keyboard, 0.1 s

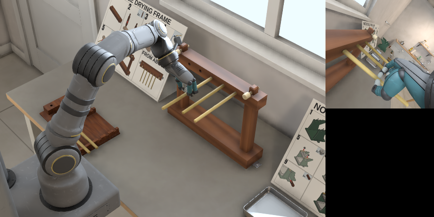R 59 1025 1206, 13 99 -2, 64 -10 -77, 1, tips 15 28 90, 16 45 92, 6 38 54. Base. Camera 1280, -1 67 75, 100 2 0

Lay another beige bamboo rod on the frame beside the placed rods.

> d1 r1 w1 x1
